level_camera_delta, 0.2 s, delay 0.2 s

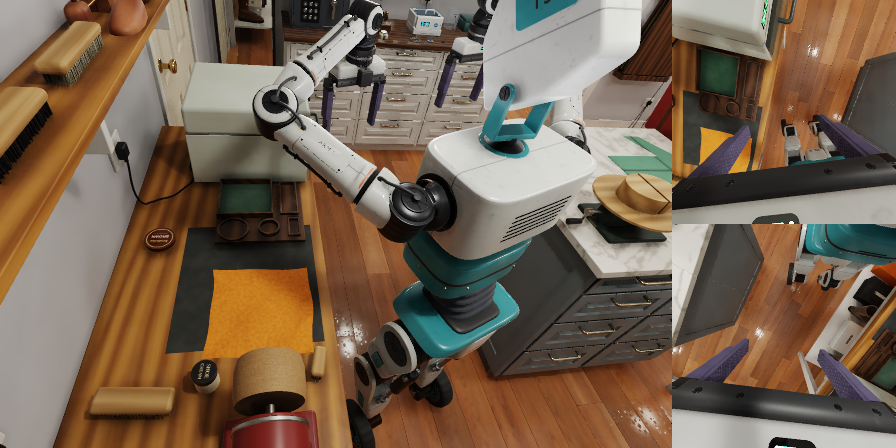R 406 469 1017, 0 100 0, -88 0 -48, 128. L 91 504 876, 0 100 0, 88 0 48, 128. Base. Camera 830, 8 71 70, 99 -11 0

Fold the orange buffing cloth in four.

R500500500 L500500500 B608500500
